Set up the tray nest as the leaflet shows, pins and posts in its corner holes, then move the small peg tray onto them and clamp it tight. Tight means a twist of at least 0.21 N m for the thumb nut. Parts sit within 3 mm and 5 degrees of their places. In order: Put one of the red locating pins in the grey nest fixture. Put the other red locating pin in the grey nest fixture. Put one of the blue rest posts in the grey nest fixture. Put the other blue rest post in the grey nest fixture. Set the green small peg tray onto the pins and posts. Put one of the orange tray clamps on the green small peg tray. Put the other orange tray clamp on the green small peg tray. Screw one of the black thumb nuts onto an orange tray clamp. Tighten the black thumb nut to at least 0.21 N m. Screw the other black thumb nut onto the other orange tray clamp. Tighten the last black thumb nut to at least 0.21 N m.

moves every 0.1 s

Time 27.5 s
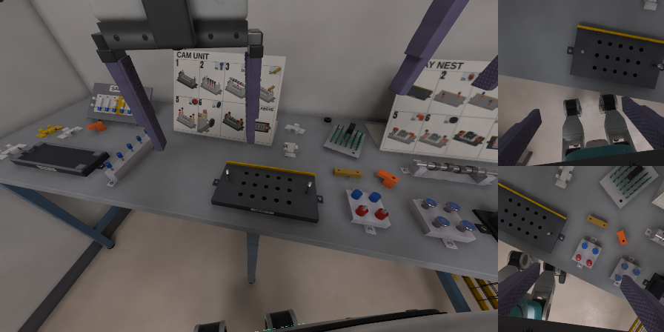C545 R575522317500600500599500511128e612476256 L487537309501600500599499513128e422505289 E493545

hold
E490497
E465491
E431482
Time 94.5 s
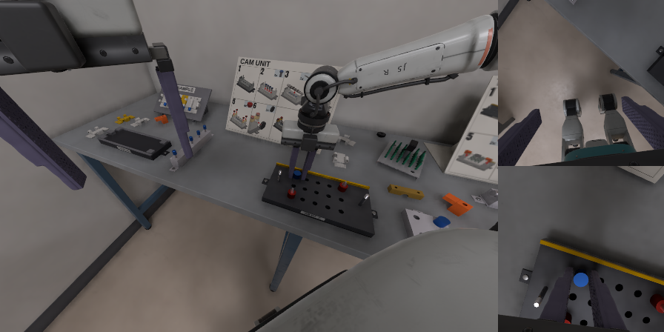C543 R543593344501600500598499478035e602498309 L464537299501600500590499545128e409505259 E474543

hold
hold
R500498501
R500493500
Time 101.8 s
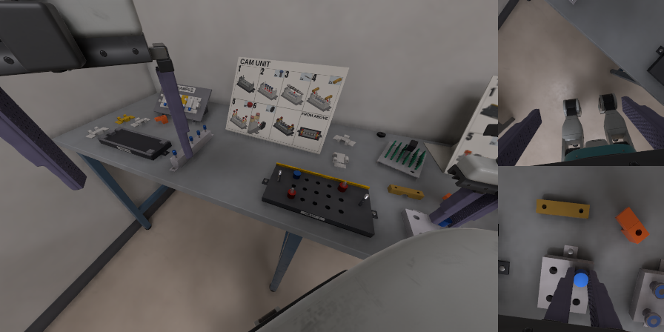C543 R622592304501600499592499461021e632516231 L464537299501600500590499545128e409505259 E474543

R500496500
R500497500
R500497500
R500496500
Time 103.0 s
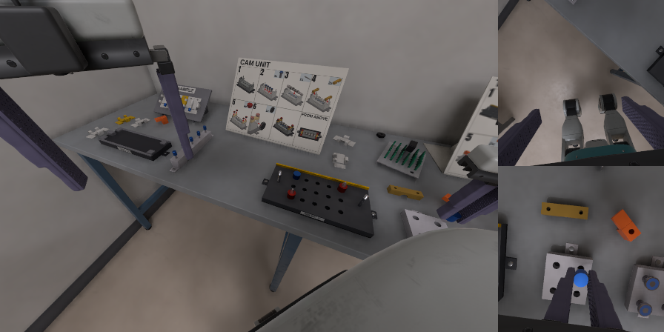C543 R622585304500600499592499461021e632516230 L464538299501600500590499545128e409505259 E474543

R500487500
R500492500
hold
hold
hold
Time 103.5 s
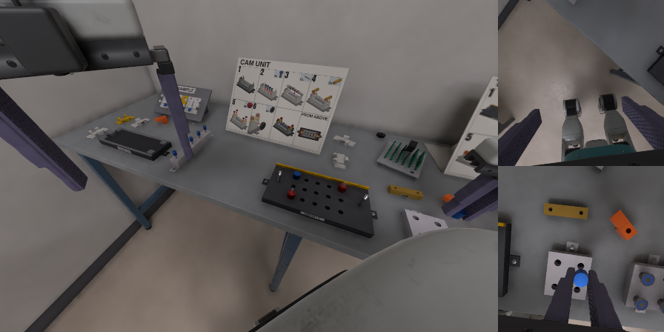C543 R622582304500600499592499461021e631515230 L464538299501600500590499545128e409506259 E474543

R494492501
R488485502
R485483503
R484484503
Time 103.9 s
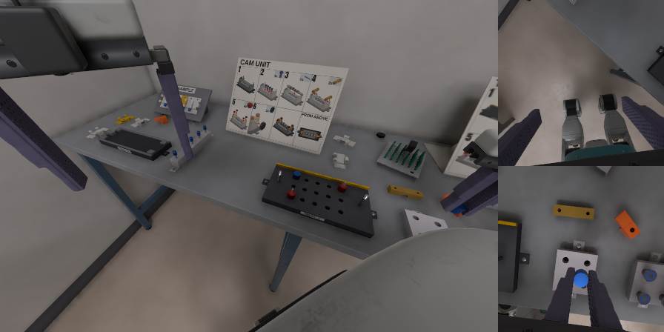C543 R618577305501600499592499461021e632514232 L464538299501600500590499545128e409505259 E474543

R475490504
R464497506
R459500507
R459500506
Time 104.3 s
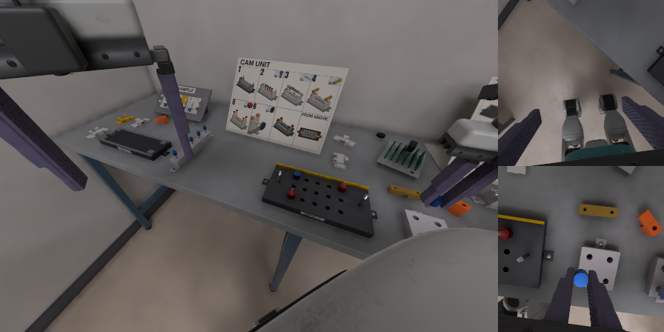C543 R604575307501600499592498461021e633512240 L464538299501600500590499545128e409505259 E474543

R459500506
R459500506
R458500506
R458500506
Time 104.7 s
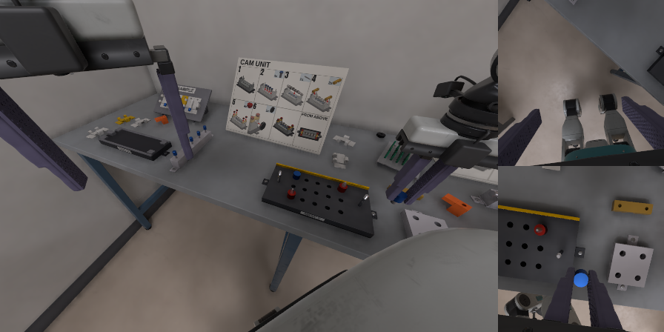C543 R586575310501600499592498461021e635511255 L464538299501600500590499545128e409505259 E474543

R459501506
R461503506
R466515506
R473526505
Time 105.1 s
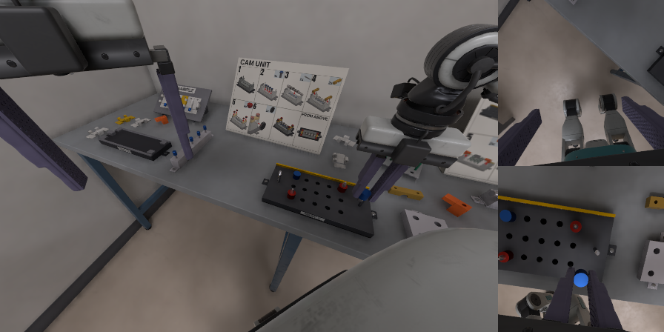C543 R570578312501600499592499461021e633518278 L464538299501600500590499545128e409505259 E474543

R485525502
R495518500
R500514500
R501513500
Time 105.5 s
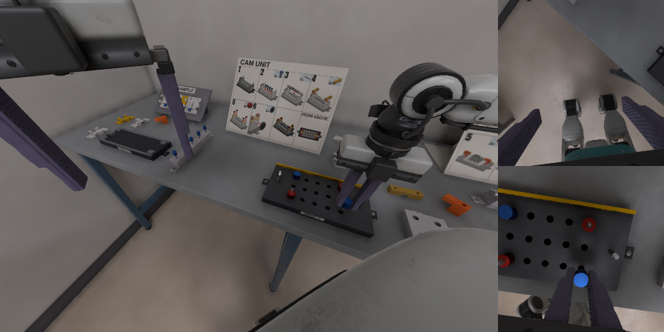C543 R566587313501600499592499461021e632521282 L464538299501600500590499544128e409505259 E474543

R501508500
R500502500
hold
hold
R500501500
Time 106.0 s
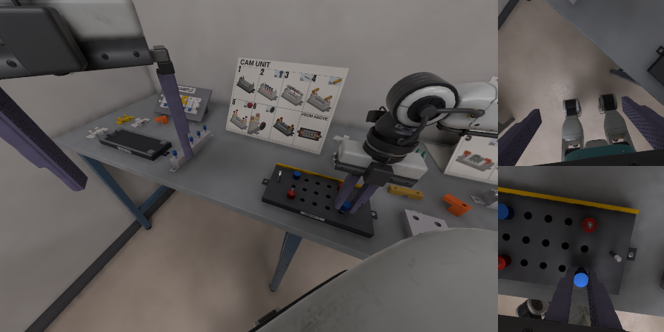C543 R566589313500600499592499461021e632521282 L464538299501600500590499545128e409506259 E474543

R500502500
R500502500
R500503500
R500503500
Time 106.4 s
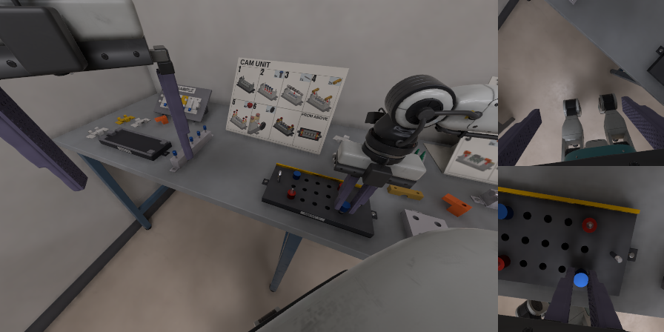C543 R566590313500600499592499461021e632521282 L464538299501600500590499545128e409506259 E474543

R500503500
R501503500
R501503499
hold
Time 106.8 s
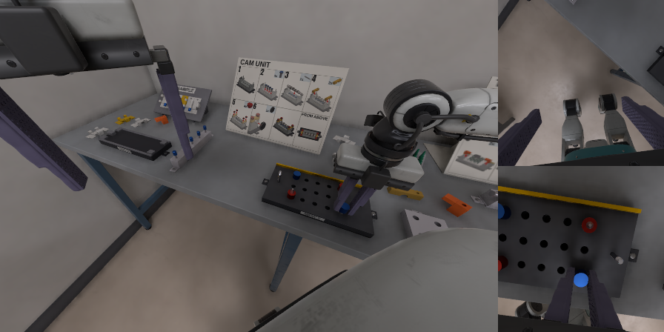C543 R566591313500600499592499461021e632520281 L464538299501600500590499545128e409506259 E474543

R500500500
R500500500
hold
hold
R500501500
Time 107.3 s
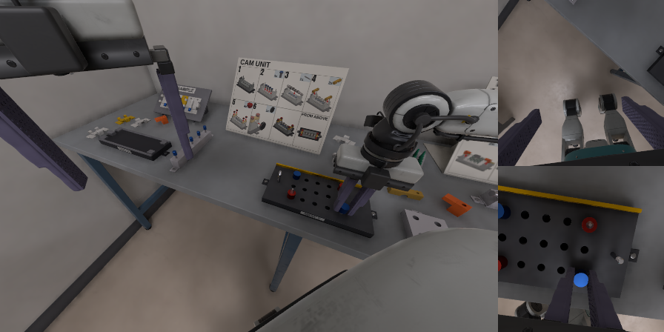C543 R566592313500600499592499461021e632520282 L464538299501600500590499545128e409506259 E474543

R500503500
R500504500
R500504500
R500503500
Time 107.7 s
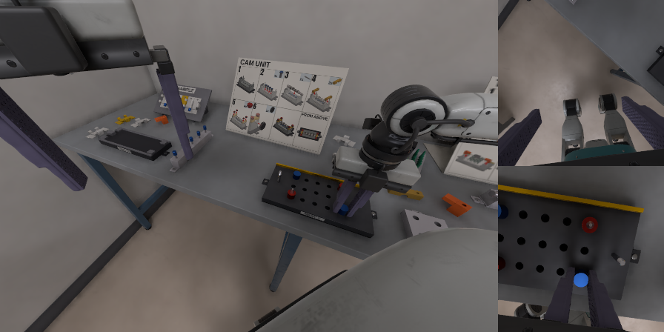C543 R566593313500600499592499461021e632520282 L464538299501600500590499545128e409506259 E474543

R501503500
hold
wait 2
R500500500500500500514
R500500500500500500510
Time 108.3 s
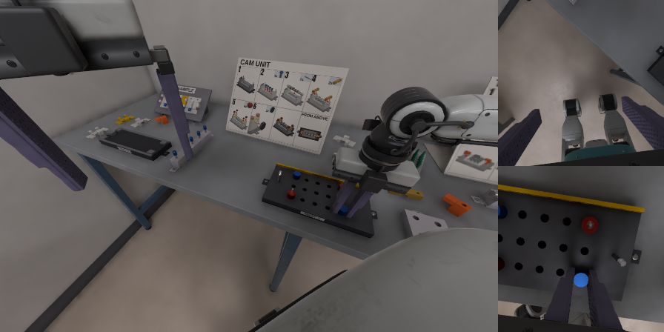C543 R566594313500600499592500461021e632520281 L464538299501600500590499545128e409506259 E474543

hold
hold
hold
hold
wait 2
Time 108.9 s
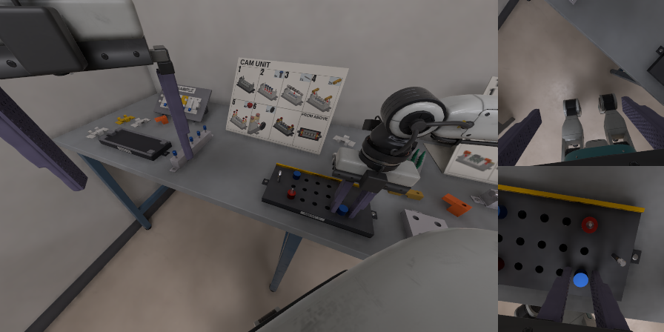C543 R566594313500600499592499461031e632520281 L464538299501600500590499545128e409506259 E474543

R500496500
R500490500
R501478500
R501465500e501507502
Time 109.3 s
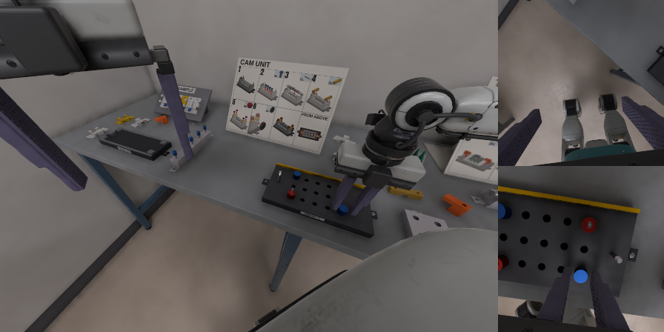C543 R566589313500600499592500461031e632520281 L464538299501600500590499545128e409506259 E474543

R500467500
R500483499
hold
hold
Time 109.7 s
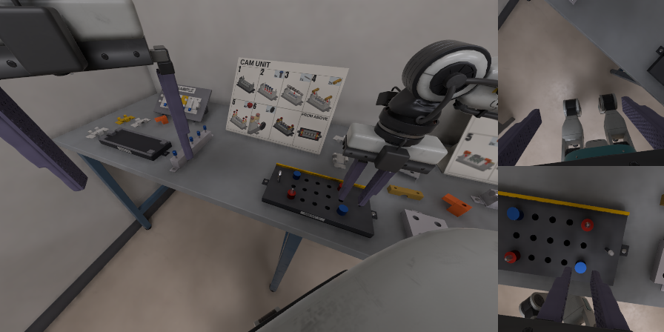C543 R566580312500600499592500461031e632522282 L464538299501600500590499545128e409506259 E474543

hold
hold
R506493506500502500503
R512485512500503500500
R515483514500503500500
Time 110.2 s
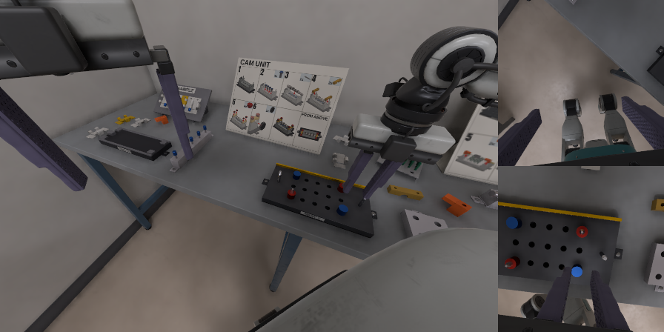C543 R569576316500600499591500459031e632521281 L464538299501600500590499545128e409506259 E474543

R517485514500503500500
R526490519500504500500
R534495525500504500500
R538498527500505499500
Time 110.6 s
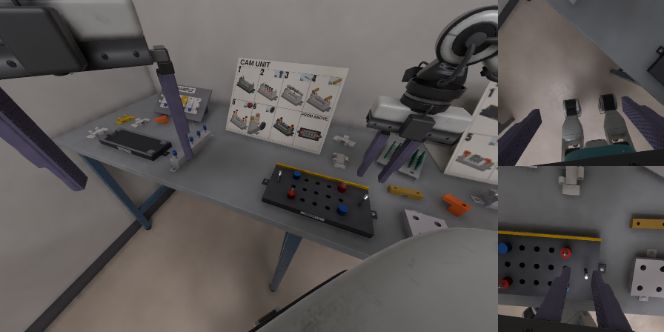C543 R581572325499600499588500453034e633517275 L464538299501600500590499545128e409506259 E474543

R539499527501505499500
R539499526501505499500
R539499527501505499500
R538499527500505499500
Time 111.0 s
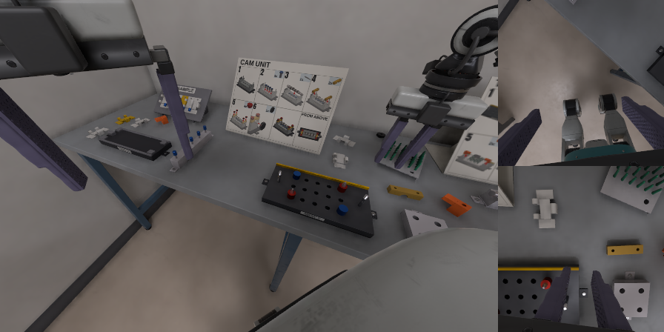C543 R598572336500600499585500447034e634516273 L464538299501600500590499545128e409506259 E474543

R538499527500505499500
R538499527500505499500
R538499527501505499500
R538500527501506499500
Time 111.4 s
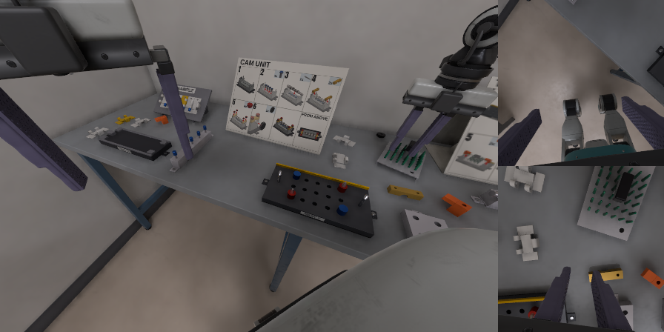C543 R615571348499600499580500440034e633518277 L464538299501600500590499545128e409506259 E474543

R538500527501505499500e495505518
R536500526500505499500e493499518
R533499524500505499500e492495518
R529499522501504499500e491497519
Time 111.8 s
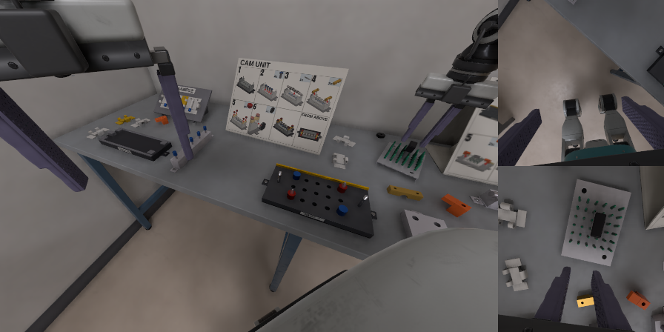C543 R630571358499600498575499434034e630519285 L464538299501600500590499545128e409506259 E474543

R526500520501503499500
R524500519501503499500
R524505519501504499500e486485519
R523515519501504500500e483485521
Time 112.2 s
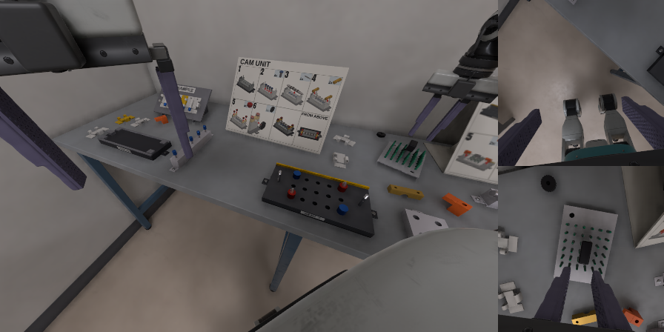C543 R641572366500600499572499430034e625514294 L464537299501600500590499544128e409505259 E474543

R520520518501503500500
R512513512501502499500
R504504505
hold
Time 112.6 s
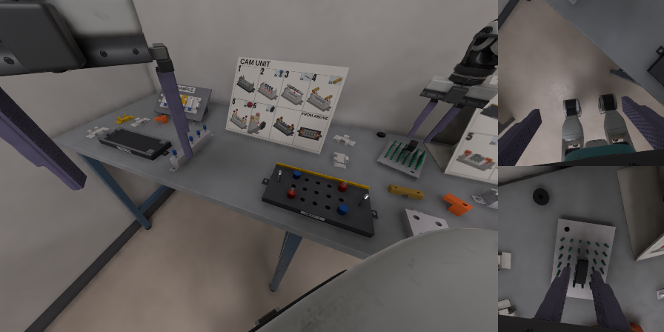C543 R645576370500600499570500429034e620513300 L464537299501600500590499545128e409505259 E474543

hold
R501512500
R502521500
R502520499
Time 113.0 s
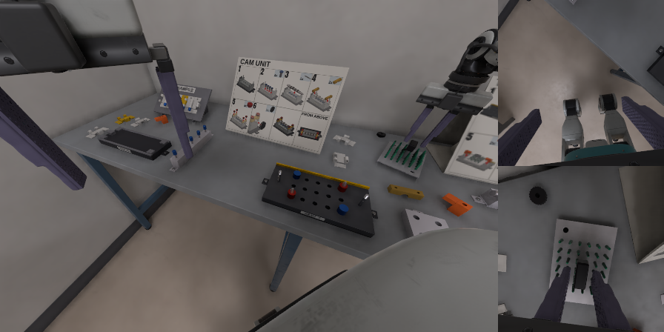C543 R645582370500600499570500429034e621515299 L464537299501600500590499545128e409505259 E474543

R501514500
R500511500
R500511500
hold
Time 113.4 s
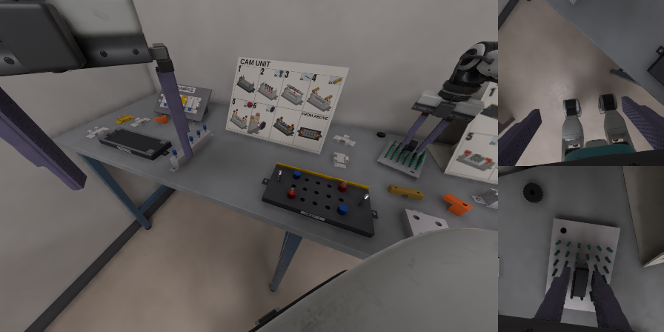C543 R646586370500600499570500429034e622517299 L464537299501600500590499545128e409505259 E474543

R500502500
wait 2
R499500500500500500489
R499500500500500500466
hold
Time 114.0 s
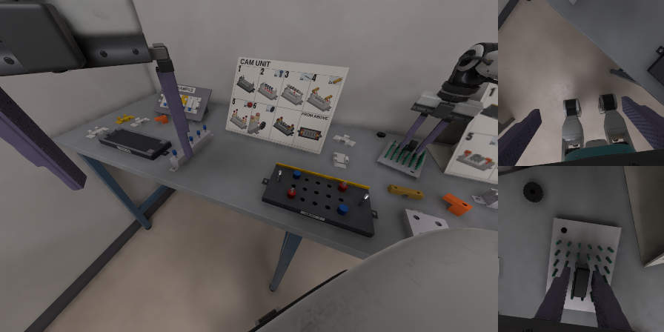C543 R645587370500600500570500429034e622517299 L464537299501600500590499545128e409505259 E474543

hold
hold
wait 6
R500498500
R500497500
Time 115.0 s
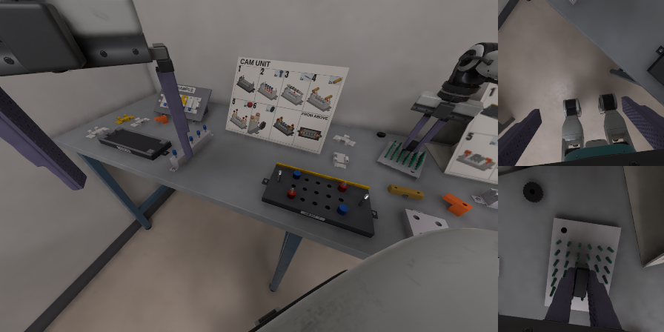C543 R645586370500600499570500429020e622517299 L464537299501600500590499545128e409505259 E474543

R500495501
R499494501
R499493500
R500492500
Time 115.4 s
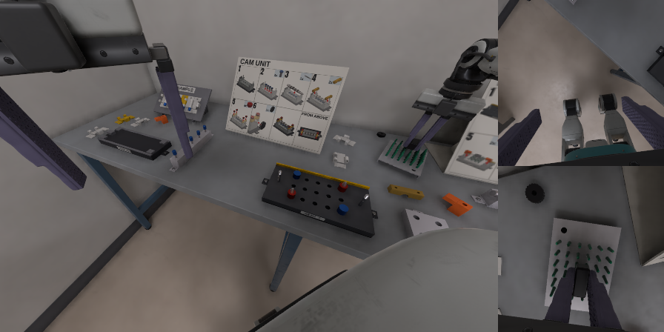C543 R645584370500600499570500429020e622516299 L464537299501600500590499545128e409505259 E474543

R500490500
R500490500
hold
hold
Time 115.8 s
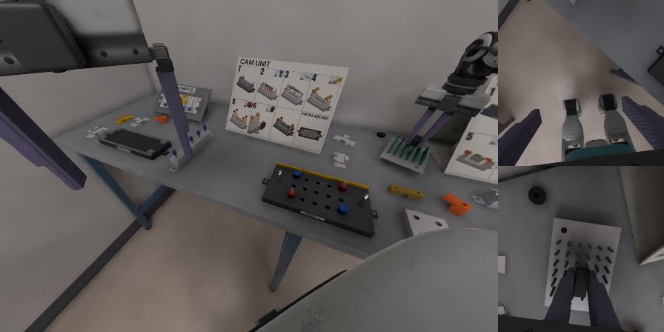C543 R645582370500600500570500429020e621515299 L464537299501600500590499545128e409505259 E474543

hold
R500488500
R500478500
R499473500
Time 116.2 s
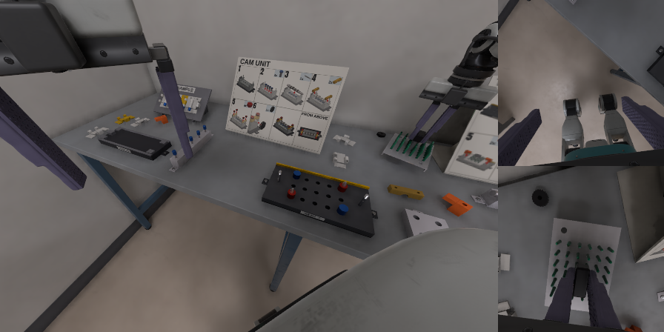C543 R646576370500600499570500429020e620513300 L464537299501600500590499545128e409505259 E474543

R498476498500501500500
R490478495500503500500
R482480491500504500500
R477481489500505500500
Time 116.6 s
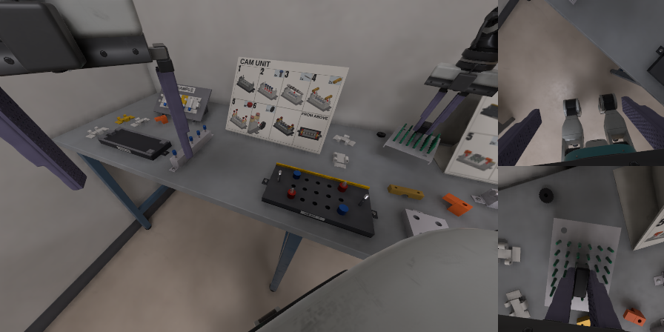C543 R640567367500600500567500426020e621509297 L464537299501600500590499545128e409505259 E474543

R476483488500506501500
R474489487499508501500
R472496487499510500500
R471499487500511500500
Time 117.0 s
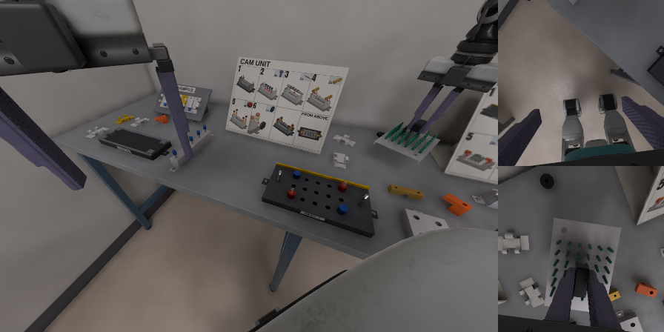C543 R629563362501600499556499417020e624508290 L464537299501600500590499545128e409505259 E474543

R471499487500511501500
R471499486500511501500
R471500486499511501500
R470499487499511501500
